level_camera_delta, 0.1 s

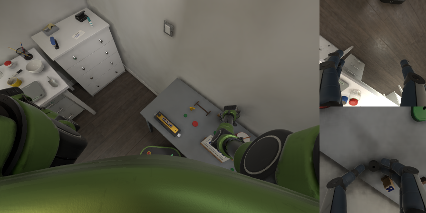R 544 1010 308, 0 100 0, -100 0 -9, 37, tips 0 -28 145, 12 27 147, -12 26 146. L -721 767 215, 0 100 0, -8 0 -100, 126, tips 0 75 145, 12 -74 147, -12 -74 147. Base. Camera 1029, 0 92 39, 100 0 0

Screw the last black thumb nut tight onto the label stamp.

R500503500500500500501t500500500i500499500m500500500 L500500500500500500500 B500500500
